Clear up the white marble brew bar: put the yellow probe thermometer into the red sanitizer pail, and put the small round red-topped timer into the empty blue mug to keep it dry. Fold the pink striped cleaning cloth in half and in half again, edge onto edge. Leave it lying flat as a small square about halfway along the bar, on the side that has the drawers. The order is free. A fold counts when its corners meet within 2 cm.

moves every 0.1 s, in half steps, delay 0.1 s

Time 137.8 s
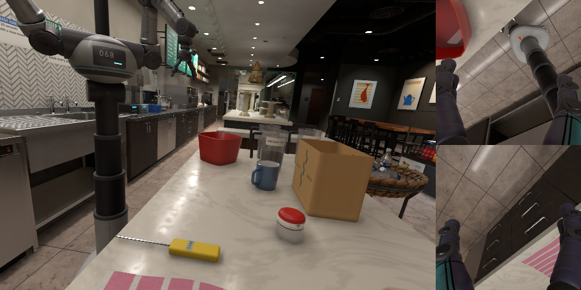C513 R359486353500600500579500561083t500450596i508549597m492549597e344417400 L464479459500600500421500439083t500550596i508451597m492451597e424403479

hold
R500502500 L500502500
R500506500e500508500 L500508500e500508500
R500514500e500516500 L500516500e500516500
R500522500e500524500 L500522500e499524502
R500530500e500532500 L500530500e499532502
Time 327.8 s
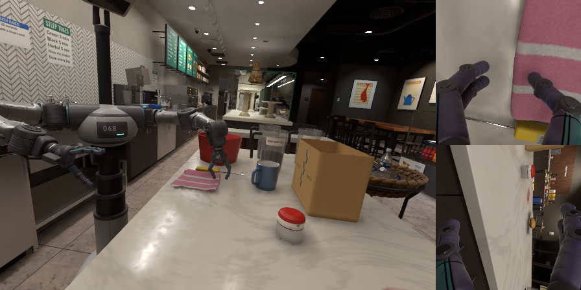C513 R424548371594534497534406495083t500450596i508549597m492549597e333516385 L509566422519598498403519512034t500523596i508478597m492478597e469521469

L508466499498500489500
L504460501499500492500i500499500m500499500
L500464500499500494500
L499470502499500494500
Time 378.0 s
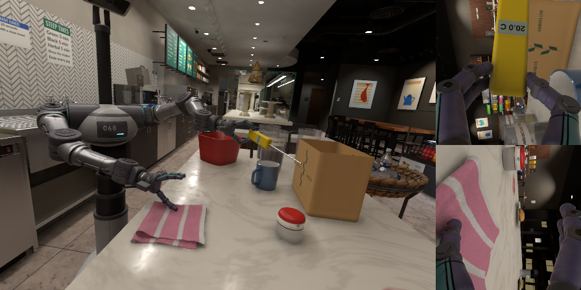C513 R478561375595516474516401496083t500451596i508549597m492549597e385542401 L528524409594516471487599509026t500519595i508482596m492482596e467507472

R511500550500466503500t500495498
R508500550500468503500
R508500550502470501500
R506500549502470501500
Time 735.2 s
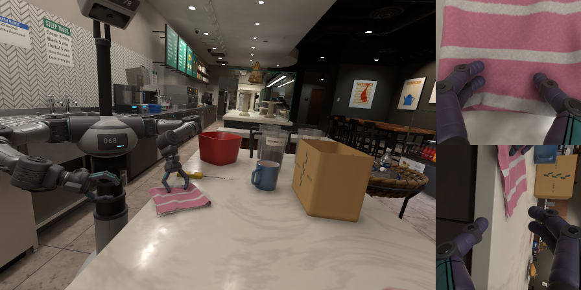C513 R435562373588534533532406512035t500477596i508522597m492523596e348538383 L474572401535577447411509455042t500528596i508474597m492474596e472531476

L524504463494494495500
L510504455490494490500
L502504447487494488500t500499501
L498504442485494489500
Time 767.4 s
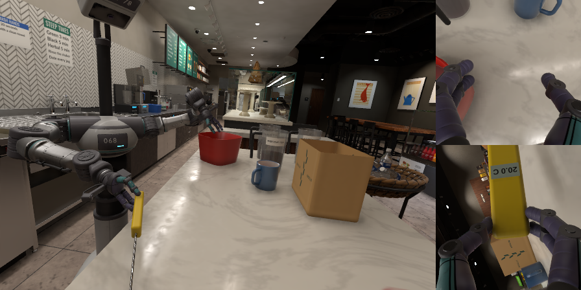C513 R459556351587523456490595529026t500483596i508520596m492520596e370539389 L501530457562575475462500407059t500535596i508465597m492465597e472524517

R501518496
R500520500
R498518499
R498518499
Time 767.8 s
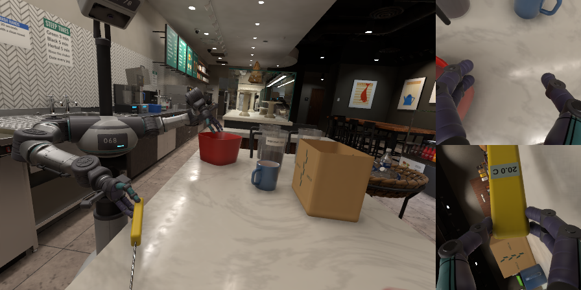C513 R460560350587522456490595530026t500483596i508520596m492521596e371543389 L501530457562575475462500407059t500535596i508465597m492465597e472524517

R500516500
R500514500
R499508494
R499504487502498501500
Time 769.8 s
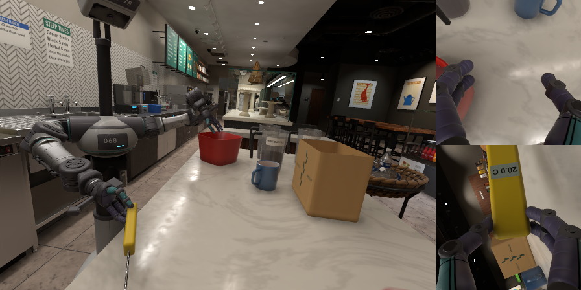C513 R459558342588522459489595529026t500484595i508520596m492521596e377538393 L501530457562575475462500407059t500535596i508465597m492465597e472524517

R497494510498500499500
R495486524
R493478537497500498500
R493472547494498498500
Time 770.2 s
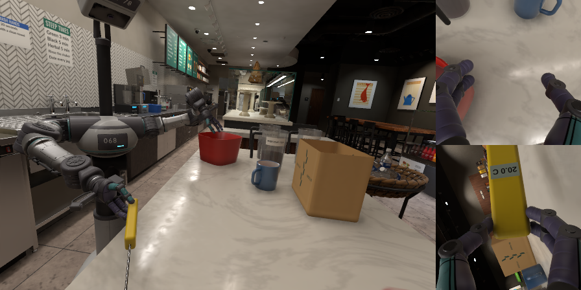C513 R458556345588522459490595528026t500484595i508520596m492521596e374537390 L501530457562575475462500407059t500535596i508465597m492465597e472524517

R495474554489490505500
R500482557485482511500
R506492564482476514500
R506498569481474519500
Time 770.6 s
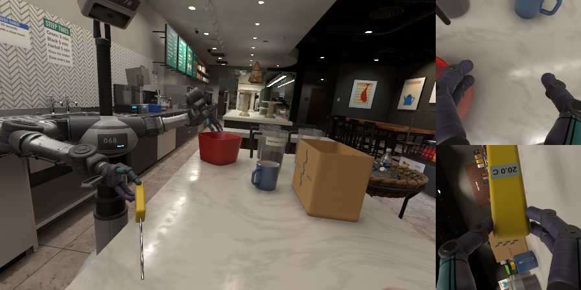C513 R458552357591522465483597518026t500484595i508520596m492521596e366535387 L501530457562575475462500407059t500535596i508465597m492465597e472524517

R507498572481472519500
R507498572481470519500
R508500570481470519500
R508498570480472520500
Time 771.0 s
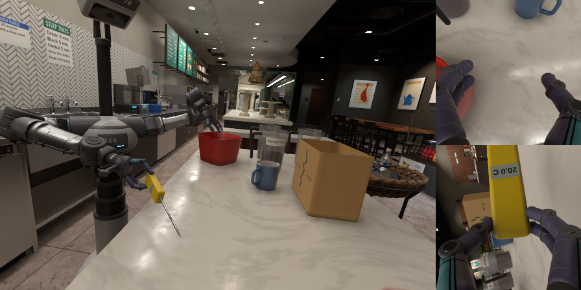C513 R459552374593532482467594497026t500484595i508520596m492521596e366524389 L501530457562575475462500407059t500535596i508465597m492465597e472524517

R507498572479472519500
R507498572480472517500
R506498569481472519500
R507498565481472519500
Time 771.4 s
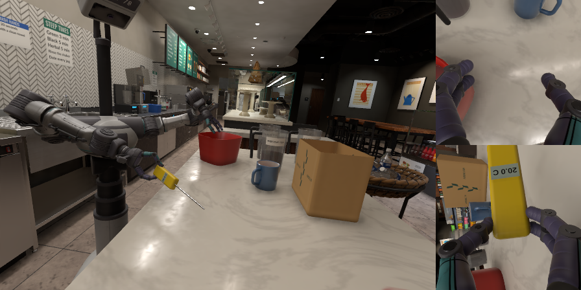C513 R460552388591541494458588478026t500484595i508520596m492521596e369516394 L501530457562575475462500407059t500535596i508465597m492465597e472524517

R507500555481472519500
R506502546480472517500
R505502541477472515500
R506502539475474511500
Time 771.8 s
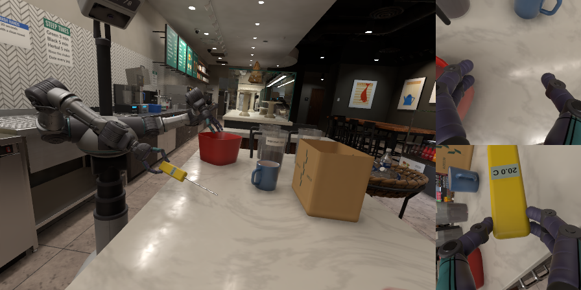C513 R462552400584554506455576453026t500484595i508520596m492521596e376505406 L501530457562575475462500407059t500535596i508465597m492465597e472524517

R508504540472474507500
R508508540472474504500
R509510539472474502500
R510512540470474500500
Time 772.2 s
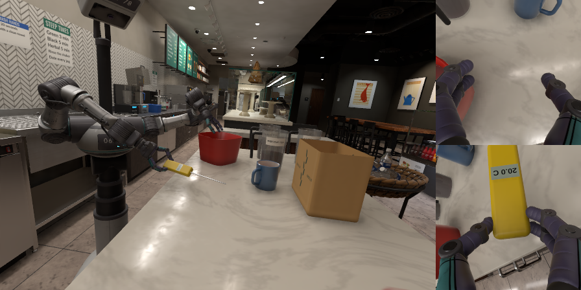C513 R463554409580559510463562431026t500484595i508520596m492521596e379504411 L501530457562575475462500407059t500535596i508465597m492465597e472524517

R510512540470474500500
R512512538472474502500
R511514533470476503500
R509514529470476503500
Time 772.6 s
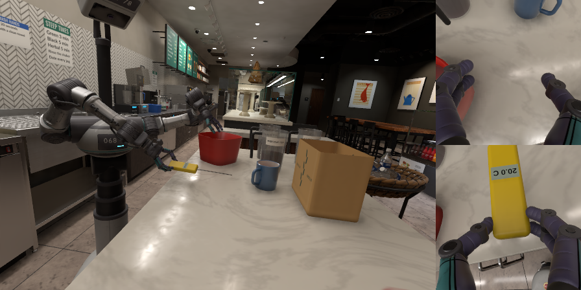C513 R466557417578562512477545414026t500484595i508520596m492521596e383504415 L501530457562575475462500407059t500535596i508465597m492465597e472524517

R507512528472474502500
R507512528472474502500t500530482i500468483
R510512527472474502500
R510512527469474502500
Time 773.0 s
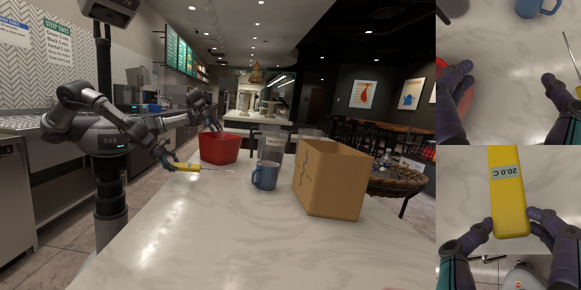C513 R467560422575565513492527404026t500483595i508520596m492521596e386505418 L501530457562575475462500407059t500535596i508465597m492465597e472524517

R507512525469476502500
R506514522472476502500
R506516519477478501500
R505518516482484501500
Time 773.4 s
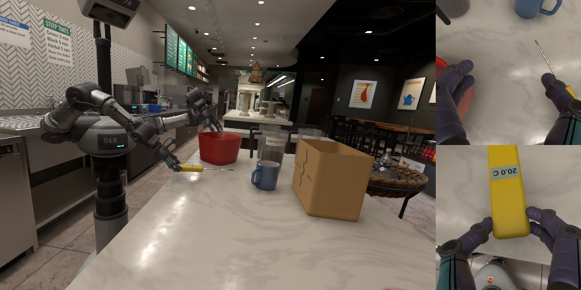C513 R469563427572568512510506401026t500483595i508520596m492521596e389505423 L501530457562575475462500407059t500535596i508465597m492465597e472524517

R503520512490492500500
R501522508
R500524503
R500524500500500500500
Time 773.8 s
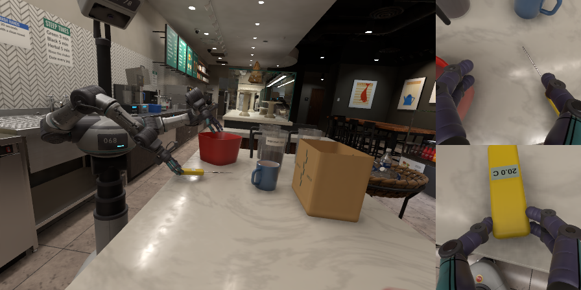C513 R469568429571569511516500401026t500483595i508520596m492521596e392508424 L501530457562575475462500407059t500535596i508465597m492465597e472524517

R498522499
R498518499
hold
hold
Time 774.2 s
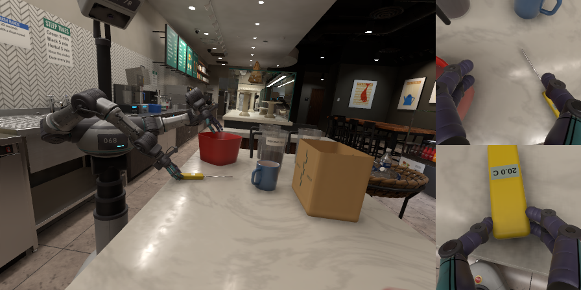C513 R469572429571569511516500401026t500483595i508520596m492521596e393510423 L501530457562575475462500407059t500535596i508465597m492465597e472524517

hold
R500500500t500517493i500482494m500488497
Rt500500501i500499500m500499500
Rt500499500i500501500m500501500
hold
Rt500501499i500501500m500501500
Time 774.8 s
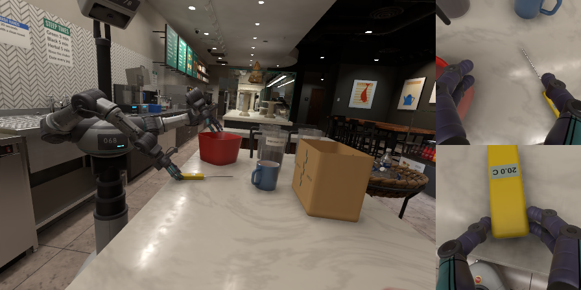C513 R469572429571569511516500401030t500480596i508522596m492522596e393511423 L501530457562575475462500407059t500535596i508465597m492465597e472524517

Rt500500499i500501500m500502500
Rt500496499i500505500m500506500
Rt500489500i500508500m500511501
Rt500489500m500513501
Rt500493501i500504500m500512501
Rm500510500
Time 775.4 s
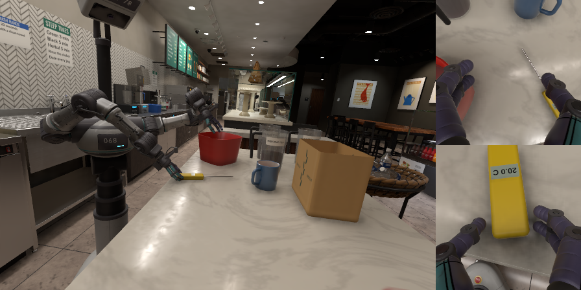C513 R469572429571569511516500401047t500471596i508529597m492530597e393511423 L501530457562575475462500407059t500535596i508465597m492465597e472524517

hold
R497492500
R496478499
R492460497m500497500
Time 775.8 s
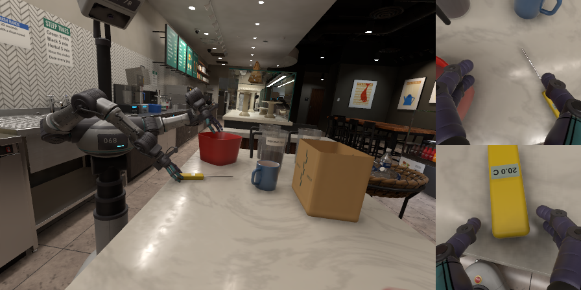C513 R469571429571569511516500401052t500470596i508529597m492537596e392509423 L501530457562575475462500407059t500535596i508465597m492465597e472524517

R488446496m500493500
R483444485500502500500m500492500
R478452469500504500500
R471466444500510500500
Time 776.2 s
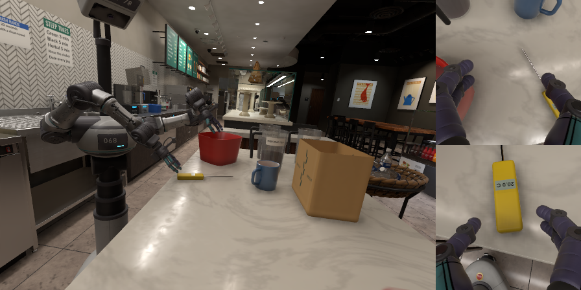C513 R466560427571569510515500401049t500470596i508529597m492531596e386502424 L501530457562575475462500407059t500535596i508465597m492465597e472524517

R465478422500514500500
R460486409500516500500
R458488405500518500500
R458488402500518500500
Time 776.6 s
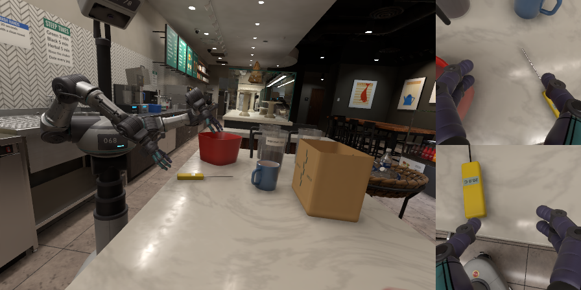C513 R459556410572569503504500400048t500470596i508529597m492530596e379499416 L501530457562575475462500407059t500535596i508465597m492465597e472524517

R458488402500516500500
R462490410500516500500
R469492428499514502500
R478494452499508502500
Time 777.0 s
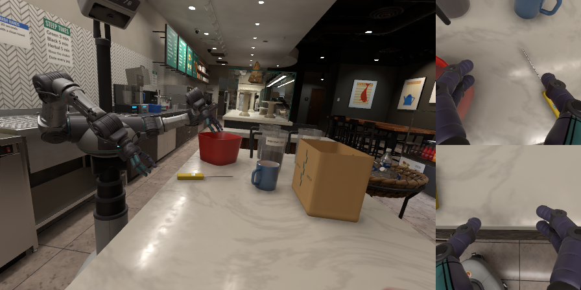C513 R451554390572569494492500400048t500470596i508529597m492530596e373499409 L501530457562575475462500407059t500535596i508465597m492465597e472524517

R489496477500504500500
hold
hold
hold
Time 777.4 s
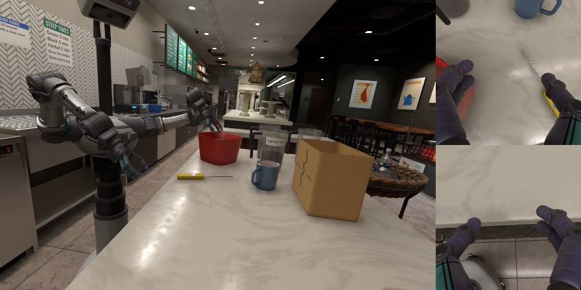C513 R449553385572569492489500401048t500470596i508529597m492530596e372500408 L501530457562575475462500407059t500535596i508465597m492465597e472524517

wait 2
R499492502 L500492500
R500482500e504480505 L500482500e502488497
R500470500e503466502 L497468500e503474500
R500458500e502458501 L499458502e502460501
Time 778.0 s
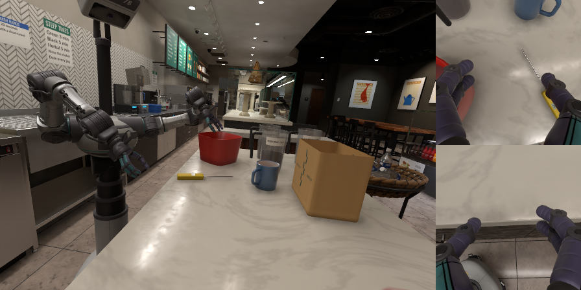C513 R449551385572569492489500401048t500470596i508529597m492530596e372498409 L501529457562575475462500407059t500535596i508465597m492465597e473523517

R499448502e498456503 L500448500e500454497
R499448502e499456504 L500448500e500456497
R500454500e500458503 L500454500e501458498
R500458500e500460500 L500458500e500460500
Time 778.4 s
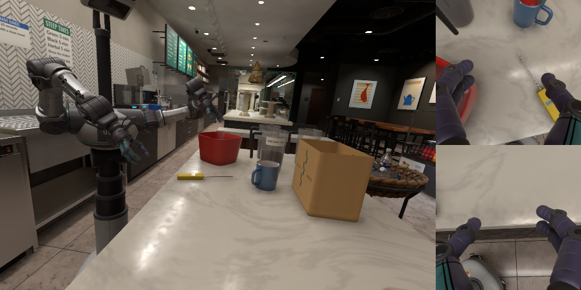C513 R449540386572569492490500401048t500470596i508529597m492530596e372486410 L501517457562575475462500407059t500535596i508465597m492465597e473511516

R500462500e501462498 L498462499e500460500
R500464500e501462498 L498464499e500462503
R500460500e501460498 L500460500e500460503
R500458500e500458500 L500458500e500460500
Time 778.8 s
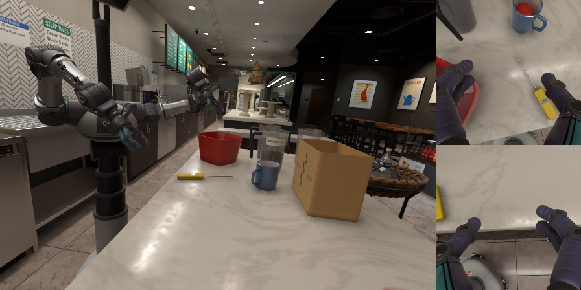C513 R449532385572569492489500401048t500470596i508529597m492530596e372478410 L501509457562575475462500407059t500535596i508465597m492465597e473503516

R500458500e500458500 L499458502e500460500
R499458502e500458500 L499458502e499458502
R499458502e500458500 L500456500e499458502
R498458499e500460500 L500458500e500460500
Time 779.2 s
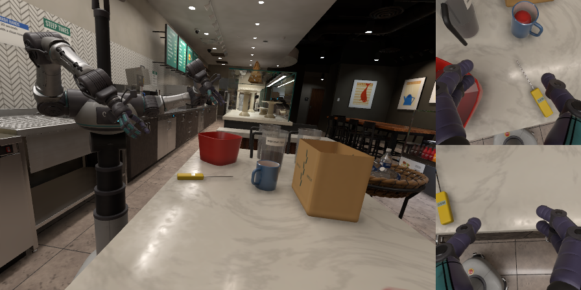C513 R449523386572569492490500401048t500470596i508529597m492530596e372469410 L501500457562575475462500407059t500535596i508465597m492465597e473494516

R498460499e500460500 L500460500e500462500
R500462500e501462498 L500464500e500462503
R500470500e501464496 L500470500e500464503
R500482500e502476494 L499482502e502476504
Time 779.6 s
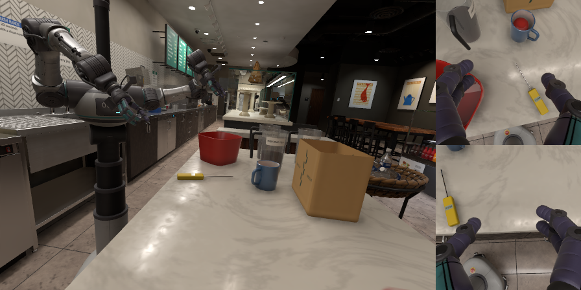C513 R449514385572569492489500401048t500470596i508529597m492530596e372461409 L501492457562575475462500407059t500535596i508465597m492465597e473486517

hold
L500498500
hold
hold
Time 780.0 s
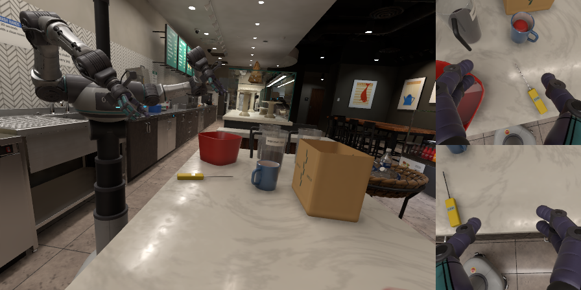C513 R449513385572569492490500401048t500470596i508529597m492530596e372460409 L501491457562575475462500407059t500535596i508465597m492465597e473485517

hold
L490518490499494502500
L481542481501488506500t500501500i500499500
L474562471501482508500
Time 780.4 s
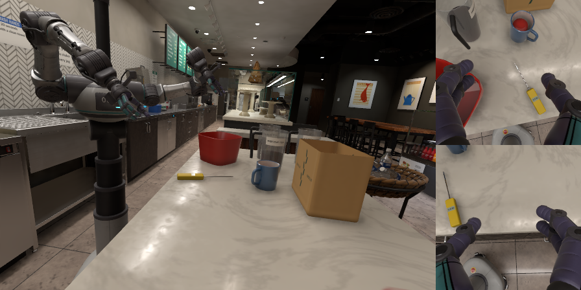C513 R449513385572569492489500401048t500470596i508529597m492530596e372460409 L499495455561576478466500406060t500536596i508465597m492465597e473485516

L468572466500478510500m500499500
L466578465501476513500
L467580464501476513500t500501500
L467580464502476511500
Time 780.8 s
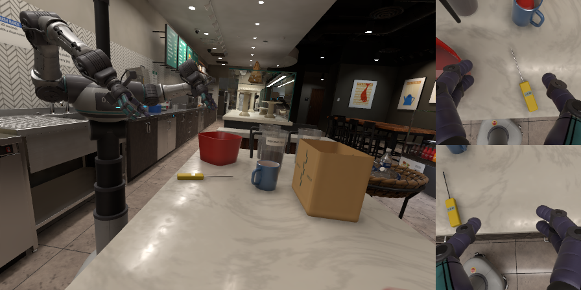C513 R449513385572569492489500401048t500470596i508529597m492530596e372460409 L494509449558580487480498402061t500536596i508464597m492464597e475485510

L466580462502476511500i500499500
L466578462501478513500
L466578465501478513500m500499500
L466580465502476511500e499528437
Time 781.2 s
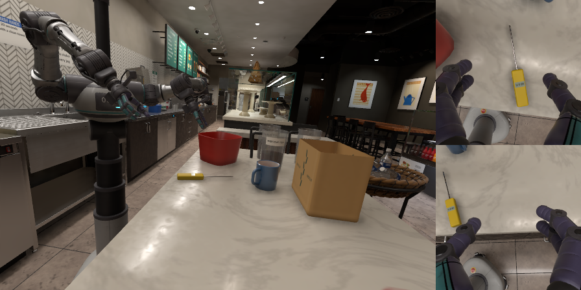C513 R449513385572569492489500401048t500470596i508529597m492530596e372460409 L486526441552585497498498400062t500537596i508464597m492464597e476487498

L467580464500476510500t500501500i500499500e496534435
L467580464500476510500e492538437
L469582468500478510500
L478576476501484508500
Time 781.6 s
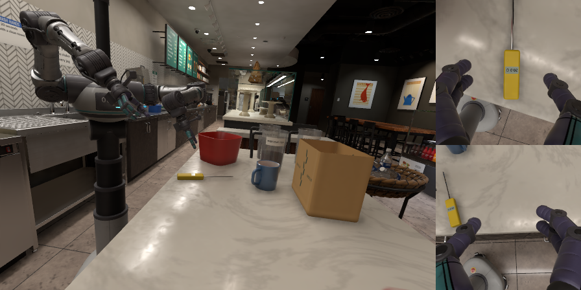C513 R449513385572569492489500401048t500470596i508529597m492530596e372459409 L480544433545589506516499401063t500538596i508463597m492463597e475493484

L486568485501492506500
L493556492499496502500
L497542498
L499522502
